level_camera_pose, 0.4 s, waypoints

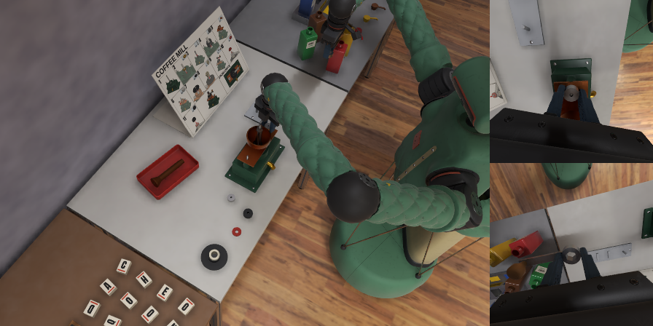R 358 1142 1159, 0 100 0, -51 0 -86, 34. L 137 1238 885, 0 100 0, 69 0 -73, 26. Camera 1384, 4 86 51, 100 -4 0
R590786540500600500449500414034 L534809471500600500569500427026

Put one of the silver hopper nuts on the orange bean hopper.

R590786540500600500449500414000 L534811471500600500529500404000
